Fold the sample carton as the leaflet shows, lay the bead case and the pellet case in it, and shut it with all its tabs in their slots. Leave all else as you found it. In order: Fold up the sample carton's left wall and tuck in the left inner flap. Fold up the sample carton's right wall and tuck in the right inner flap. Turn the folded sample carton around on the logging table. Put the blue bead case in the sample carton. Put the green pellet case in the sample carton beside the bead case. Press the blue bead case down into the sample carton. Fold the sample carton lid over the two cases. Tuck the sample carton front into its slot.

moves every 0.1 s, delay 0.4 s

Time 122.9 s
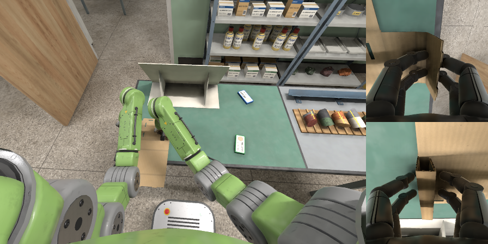C558 R483682350501599517400500504043t518471647i518530647m482529647r482471647e527636279 L431682354464593501407464504000t518510642i518496642m482496642r482509643e455638277 E504558

Lm500525484
hold
Lt500491496
Ri500512503
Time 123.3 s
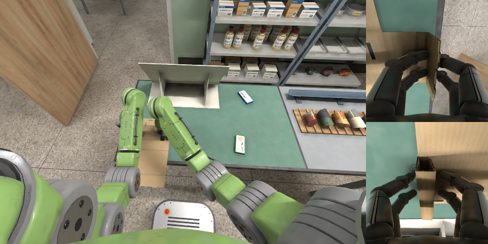C558 R483682350501599517400500504043t518471647i518530646m482529647r482471647e528636279 L432682354464593501407464504000t518511642i518497642m482496642r482509643e455638277 E504558

Lr500469480
L500502499m500525483
L499504500
L499505500
L499505500
hold
L500501499499501500500
L501497499
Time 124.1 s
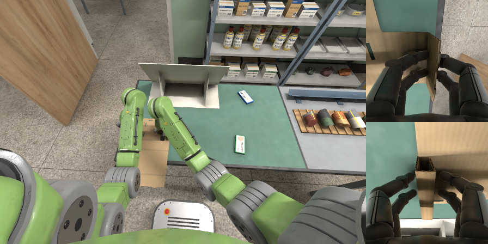C558 R483682350501599517400500504043t518471647i518530646m482529647r482471647e528636279 L431683354464593501407464504000t518511642i518497642m482497642r482510643e455638277 E504558

L501493499499501499500
R501507498i500512503 L502490499
L503487500500501498500
L504487500
